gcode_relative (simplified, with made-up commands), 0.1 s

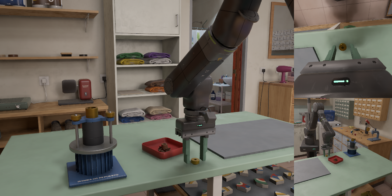R 551 216 20, 0 0 -100, -35 94 0, 45. Camera -165 350 318, 99 1 -16, 1 -100 -1

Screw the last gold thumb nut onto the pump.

G91 G1 X-0.2 Y0.0 Z-0.6 A0.0 B0.0 C0.0 S38.1
